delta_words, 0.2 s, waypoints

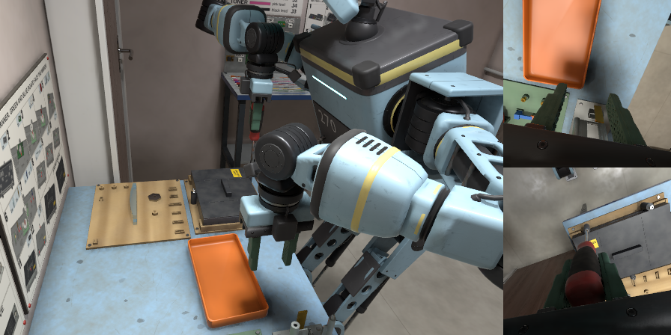R 39 357 889, -2 100 -1, 14 -1 -99, 29. L 71 440 478, 0 100 0, 96 0 28, 50. Base. Camera 1399, 4 48 88, 100 -9 0

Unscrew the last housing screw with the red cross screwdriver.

R right 1 down 3 tipaway 1 ccw 31 close 29 L right 0 B500500500
